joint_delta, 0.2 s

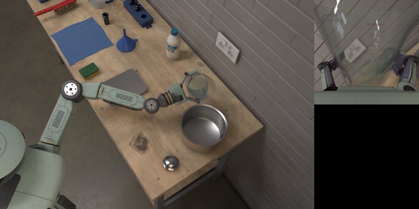R joints 2 110 94 93 3 -41 114, 709 -608 1105, 56 -81 19, -51 -51 -70, 111. Torso joints 539. Camera -87 -581 2198, 51 11 -86, 21 -98 -1

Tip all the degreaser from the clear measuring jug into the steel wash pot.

R498477488499544505542486 T501
